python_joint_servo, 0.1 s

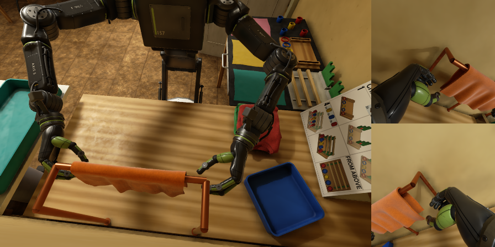R joints 104 39 -122 70 35 7 149, 721 -167 312, 32 88 -35, 94 -34 0, 26, tips 15 26 124, 21 67 125, 4 68 125, -13 68 122, -28 70 109. L joints 76 44 -71 73 87 -21 68, 715 181 313, 35 -87 -34, -93 -37 0, 26, tips 15 -26 124, 21 -67 125, 4 -67 126, -13 -68 122, -28 -70 110. Torso joints 442. Base. Camera 850 145 812, -51 -6 -86, -11 99 0
right.servo_j([1.811, 0.688, -2.134, 1.222, 0.608, 0.114, 2.605])
right.gripper.move(0.026)
right.move_thumb(0.015, 0.026, 0.124)
right.move_index(0.021, 0.067, 0.125)
right.move_middle(0.004, 0.068, 0.125)
right.move_ring(-0.013, 0.068, 0.122)
right.move_little(-0.028, 0.070, 0.109)
left.servo_j([1.318, 0.776, -1.242, 1.270, 1.514, -0.366, 1.189])
left.gripper.move(0.026)
left.move_thumb(0.015, -0.026, 0.124)
left.move_index(0.021, -0.067, 0.125)
left.move_middle(0.004, -0.067, 0.126)
left.move_ring(-0.013, -0.068, 0.122)
left.move_little(-0.028, -0.070, 0.110)
torso.move(0.442)
base.move(0.000, 0.000, 0.000)

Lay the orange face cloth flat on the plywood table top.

right.servo_j([1.804, 0.689, -2.125, 1.221, 0.609, 0.114, 2.603])
right.move_index(0.021, 0.068, 0.125)
right.move_middle(0.004, 0.067, 0.125)
left.servo_j([1.319, 0.774, -1.244, 1.270, 1.508, -0.365, 1.195])
left.move_index(0.021, -0.068, 0.125)
left.move_middle(0.004, -0.068, 0.126)
